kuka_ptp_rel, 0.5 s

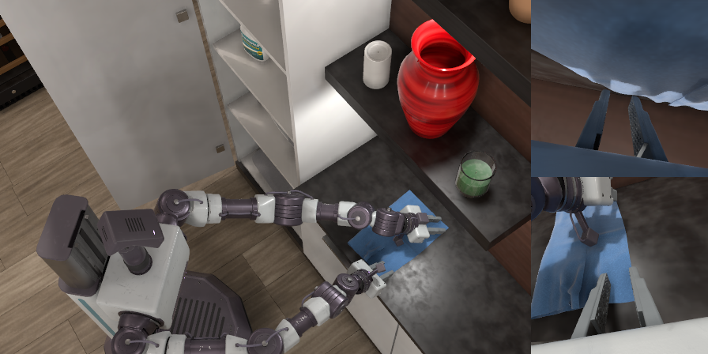R joints 87 -5 -93 52 -32 -6 -86, 720 213 14, 52 61 -60, 76 -65 0, 30. L joints 67 20 -33 38 -10 -47 -131, 872 384 14, 77 33 -54, -39 92 0, 30. Torso joints 363. Camera 685 -598 2037, -17 46 -87, 98 19 -9

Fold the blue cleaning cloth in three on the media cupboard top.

R: PTP_REL {A1 -0.30, A2 -0.02, A3 -0.12, A4 0.13, A5 0.25, A6 -0.23, A7 -0.06}
L: PTP_REL {A1 -0.37, A2 0.02, A3 -0.20, A4 -0.01, A5 0.23, A6 0.32, A7 0.14}
